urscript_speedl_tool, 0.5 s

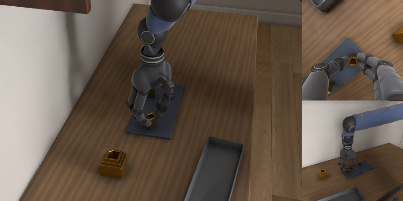R 9 780 954, 0 100 -1, -85 0 -53, 21, tips 0 -22 176, 15 22 178, -15 21 178. Camera 833, 1 61 79, 100 -1 0

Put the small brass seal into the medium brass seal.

speedl(in_tool([0.005, 0.006, -0.031, 0.00, 0.00, -0.18]), a=5)
rq_move(245)
set_thumb([0.000, 0.000, 0.000])
set_index([0.000, 0.000, 0.000])
set_middle([0.000, 0.000, 0.000])
